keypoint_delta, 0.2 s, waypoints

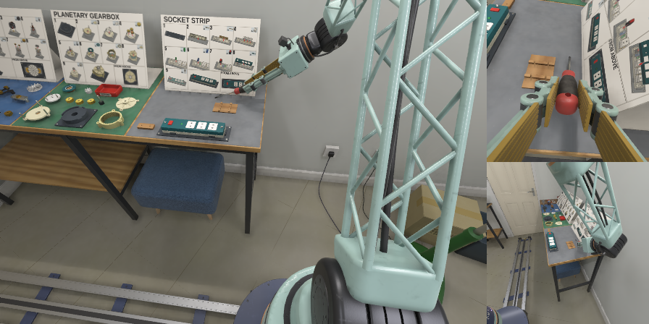R 29 508 838, -76 63 13, 16 0 99, 31. Base. Camera 591, 0 77 64, 100 0 0

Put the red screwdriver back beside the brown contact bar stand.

R508528499504503507501503489 B500500500
